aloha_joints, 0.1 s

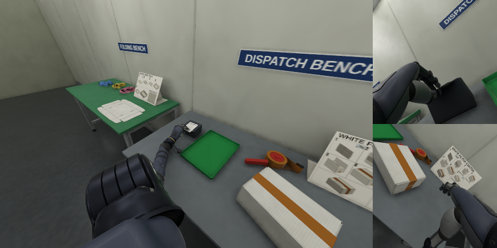R joints 92 80 -81 130 84 -64 22, 441 -260 1053, 0 0 -100, 87 50 0, 96, tips 15 -32 110, 21 125 111, 4 126 112, -12 126 108, -30 121 88. L joints 9 27 51 48 137 -47 -128, 489 706 838, 87 33 -37, -35 -13 -93, 1, tips 15 -38 125, 21 -55 125, 4 -53 126, -13 -52 122, -28 -53 110. Torso joints 694. Base. Head 58 35. Camera 96 74 1422, 43 69 -58, 85 -53 0
[0.154, 0.471, 0.896, 0.841, 2.393, -0.824, -2.226, 0.01, 0.015, -0.038, 0.125, 0.021, -0.055, 0.125, 0.004, -0.053, 0.126, -0.013, -0.052, 0.122, -0.028, -0.053, 0.110, 1.608, 1.401, -1.410, 2.263, 1.471, -1.110, 0.385, 1.00, 0.015, -0.032, 0.110, 0.021, 0.125, 0.111, 0.004, 0.126, 0.112, -0.012, 0.126, 0.108, -0.030, 0.121, 0.088, 0.694, 0.000, 0.000, 0.000, 1.016, 0.619]

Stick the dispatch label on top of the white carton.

[0.133, 0.462, 0.895, 0.890, 2.389, -0.800, -2.199, 0.00, 0.015, -0.039, 0.124, 0.021, -0.051, 0.125, 0.004, -0.052, 0.125, -0.013, -0.051, 0.122, -0.028, -0.053, 0.110, 1.608, 1.403, -1.410, 2.264, 1.471, -1.110, 0.385, 1.00, 0.015, -0.033, 0.111, 0.021, 0.125, 0.110, 0.004, 0.127, 0.112, -0.012, 0.126, 0.108, -0.030, 0.122, 0.088, 0.693, 0.000, 0.000, 0.000, 1.015, 0.619]
